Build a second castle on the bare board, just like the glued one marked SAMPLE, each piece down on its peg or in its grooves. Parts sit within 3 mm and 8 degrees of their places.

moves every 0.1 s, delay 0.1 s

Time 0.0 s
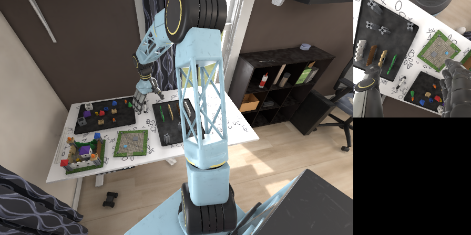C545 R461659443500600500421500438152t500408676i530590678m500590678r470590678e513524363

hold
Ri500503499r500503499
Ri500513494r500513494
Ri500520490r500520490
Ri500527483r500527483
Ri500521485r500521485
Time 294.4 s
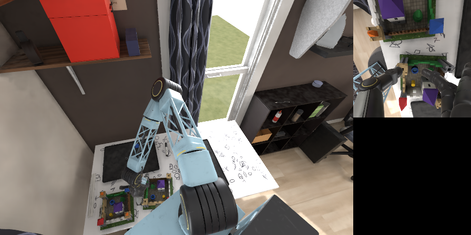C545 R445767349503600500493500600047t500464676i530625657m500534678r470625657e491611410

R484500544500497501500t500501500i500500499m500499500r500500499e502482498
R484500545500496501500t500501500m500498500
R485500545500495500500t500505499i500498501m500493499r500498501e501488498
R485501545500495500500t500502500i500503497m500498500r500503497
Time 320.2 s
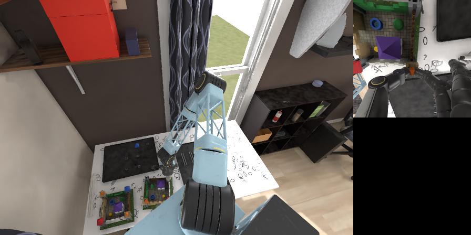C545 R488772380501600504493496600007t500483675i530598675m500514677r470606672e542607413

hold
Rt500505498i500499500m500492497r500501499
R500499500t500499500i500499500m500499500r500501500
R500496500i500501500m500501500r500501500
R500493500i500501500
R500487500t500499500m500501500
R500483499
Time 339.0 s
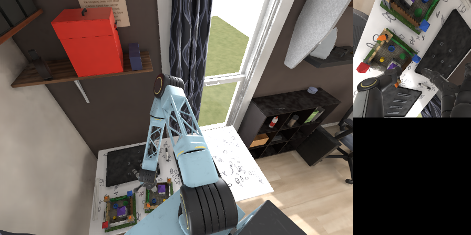C545 R455767362484596524431472567047t500463675i530624657m500534678r470625657e492609410

R505502490507484502500t500501500i500500501m500498500r500499500
R505503491507485502500t500505499i500495504m500493499r500497503
R505503491506485502500t500501500i500499500m500501500r500500499e495514500
R505503491506484502500t500504499i500499500m500495499r500502498
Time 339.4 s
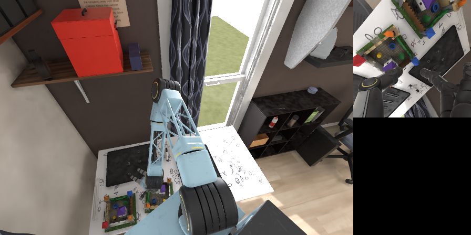C545 R457768359475592529419464545041t500466675i530621659m500530677r470621660e489614410

R505502491506484502500t500500501i500503497m500502501r500505496
R505502491507485502500m500500501r500504496e491514499
R505503492507485501500t500501500i500502499m500499500
R505504492506484501500t500504499i500499501m500493499r500498502e492515499
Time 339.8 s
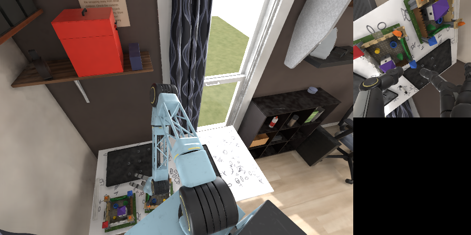C545 R459770355466589530411459521041t500466676i530625657m500530678r470624658e484621409

R505503491506484502500t500501500i500500501m500499500r500501499
R505502491506485502500t500504499i500498502m500496499r500498501
R505502492507485502500t500501501i500501499m500503501r500501499
R505503492507484502500m500501501
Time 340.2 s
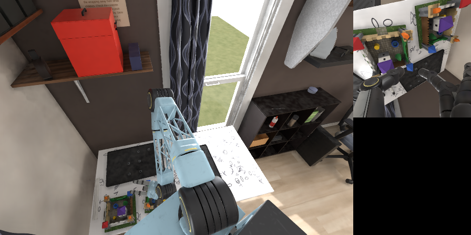C545 R461771351456585529411455495034t500469675i530623658m500526677r470620661e481626408

R505503491506484502500i500501499m500500501r500505496
R505503491506485502500t500504499i500497502m500493498r500501499
R505503491506485502500t500502500i500501500m500498500r500502498
R505503490506484502500t500502500e490514495
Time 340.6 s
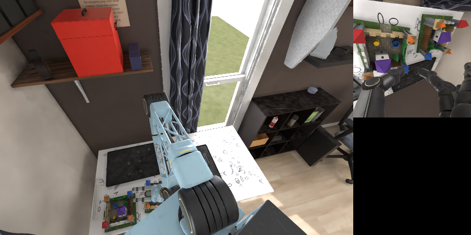C545 R463772347447581525416454470030t500471676i530623658m500524677r470623658e475632405

R505503491507484502500t500502500i500501500m500499500r500501499
R505504491507485501500t500501500i500501500m500500501r500501499
R504506490506485501500t500502500i500499501m500498500r500499500
R504507490506484502500t500505499i500497502m500493498r500496503
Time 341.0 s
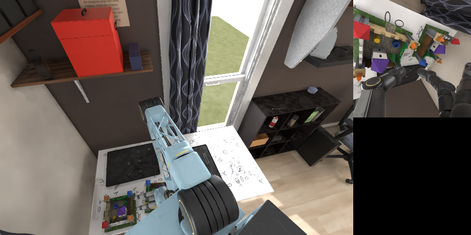C545 R465773343440578519427457447029t500472676i530624657m500524678r470624657e469638402

R504509491506484502500t500502500i500500499m500499500r500501500
R503510491506485502500t500503499i500499501m500495499r500501500
R502513491506485502500t500500501i500502498m500503501r500502498
R501515491506485502500
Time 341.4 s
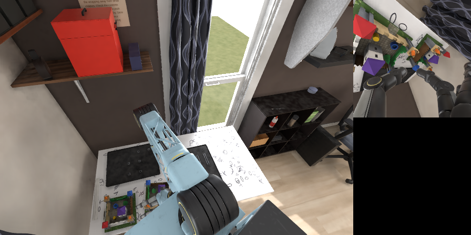C545 R466778339434574511444460428022t500475675i530624658m500520677r470625657e463646397

R499518492504490501500i500501499
R497520493502496500500
R497517495r500503497
R497511496r500503497
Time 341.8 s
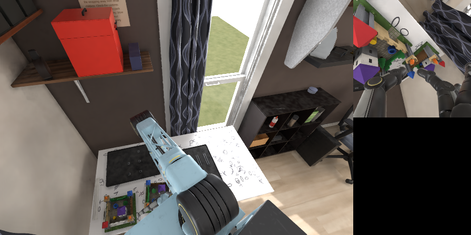C545 R465786336432573508451463421025t500474676i530625657m500523678r470619662e459654393

R499505498r500503497
Rr500506495
R500500500r500507494
R500500500r500507493
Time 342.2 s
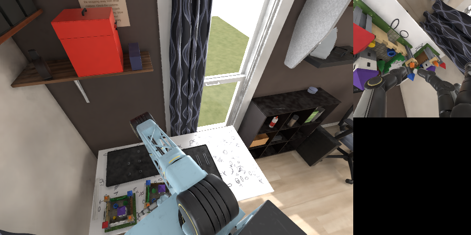C545 R465787335432573508451463421025t500474676i530625657m500523678r470622660e459655393

Rr500503497
Rr500502498
hold
Rr500504496
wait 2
R499501500r500504496
R497502500e502500501
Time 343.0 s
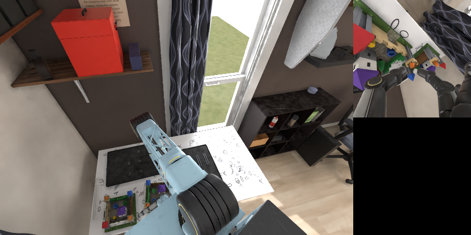C545 R465787335432573508451463421025t500474676i530625657m500523678r470622660e459655393

R496503500
R496504501
R496504501
R495504501
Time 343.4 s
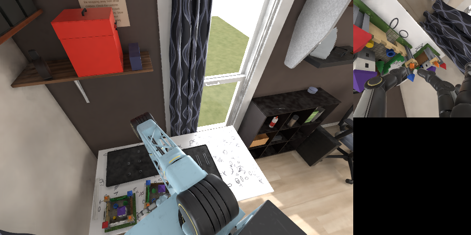C545 R463789335432573508451463421025t500474676i530625657m500523678r470622660e459655393

R496503500
R496503500500501500500
R496504500
R496504500
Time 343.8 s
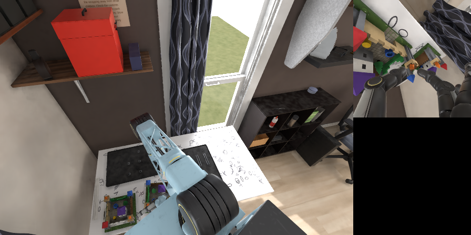C545 R461790336432573509450463422025t500474676i530625657m500523678r470622660e459656392

R496504500
R496504501
R496504501
R496504500
